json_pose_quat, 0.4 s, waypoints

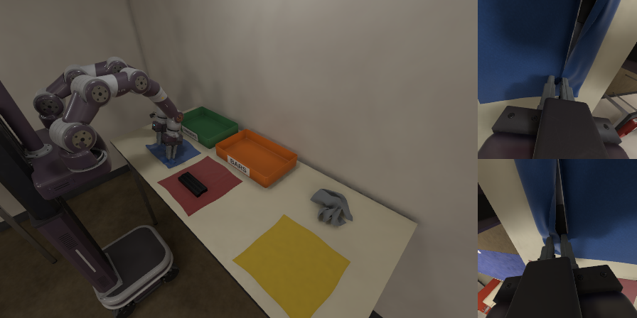R 408 -87 32, -35 0 -94, 94 0 -35, 16. L 439 82 28, -34 -1 -94, -94 0 34, 14. Base. Camera 28 -1043 760, 53 58 -62, 72 -69 -3
{"right": {"position": [0.408, -0.087, 0.032], "rotation": [0.125, -0.697, -0.695, 0.123], "gripper": 0.016}, "left": {"position": [0.439, 0.082, 0.028], "rotation": [0.125, 0.696, -0.697, -0.121], "gripper": 0.014}, "base": [0.000, 0.000, 0.000]}

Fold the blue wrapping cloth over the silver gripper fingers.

{"right": {"position": [0.420, -0.087, 0.046], "rotation": [0.112, -0.700, -0.697, 0.114], "gripper": 0.032}, "left": {"position": [0.447, 0.082, 0.041], "rotation": [0.113, 0.698, -0.698, -0.113], "gripper": 0.030}}
